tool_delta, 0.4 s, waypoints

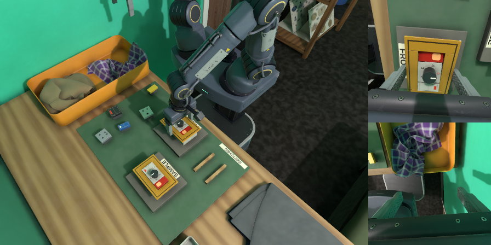R -249 595 960, 0 100 0, -67 0 74, 110. L -12 791 512, 0 100 1, -76 0 -65, 89. Base. Camera 866, 0 84 55, 100 0 0

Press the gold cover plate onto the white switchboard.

R500500500500500500500 L502501499500500499490 B500500500
